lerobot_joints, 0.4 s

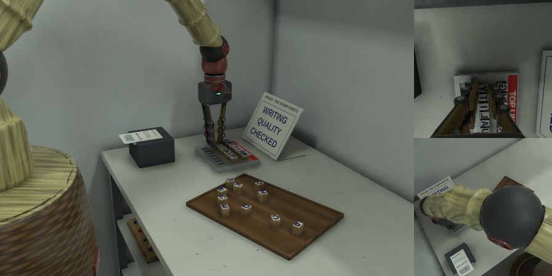R joints -48 43 28 65 -1 44 -58, 506 522 46, 2 0 -100, 95 30 2, 19. Torso joints 259. Base. Camera 330 -682 531, 11 92 -37, 99 -13 0
{"j1.pos": -47.9, "j2.pos": 42.5, "j3.pos": 27.7, "j4.pos": 64.8, "j5.pos": -1.2, "j6.pos": 44.0, "j7.pos": -58.5, "grip.pos": 14, "t1.pos": 259.1, "forward.pos": 0.0, "left.pos": 0.0, "turn_left.pos": 0.0}

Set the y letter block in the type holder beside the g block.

{"j1.pos": -47.6, "j2.pos": 43.7, "j3.pos": 27.1, "j4.pos": 63.8, "j5.pos": 0.0, "j6.pos": 45.5, "j7.pos": -59.6, "grip.pos": 7, "t1.pos": 259.0, "forward.pos": 0.1, "left.pos": 0.1, "turn_left.pos": 0.0}
